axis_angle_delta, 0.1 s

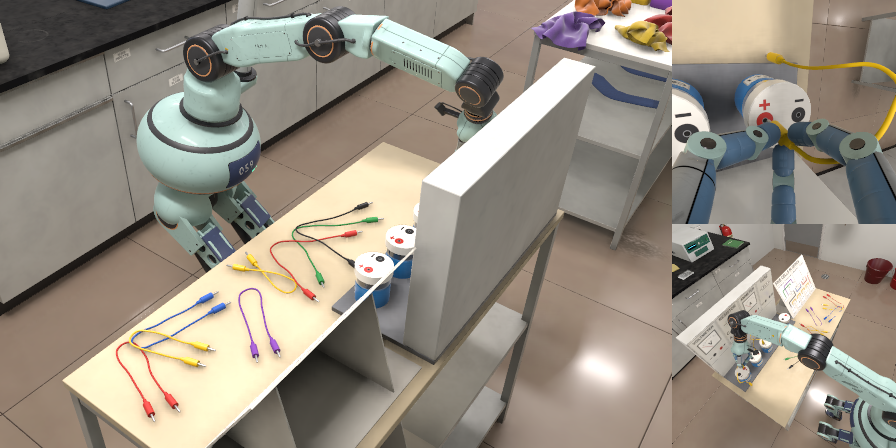R 650 50 149, -3 45 -89, 58 74 35, 8, tips 0 -12 146, 11 6 145, -10 5 145. Base. Camera 1004 -1303 984, -37 70 -61, 88 48 2

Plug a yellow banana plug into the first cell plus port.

position: 0.0 0.0 0.0; gripper: 0.0; thumb: 0.0 0.5 -0.4; index: -0.8 -0.5 -0.4; middle: 0.8 -0.4 -0.4
base: 0.0 0.0 0.0
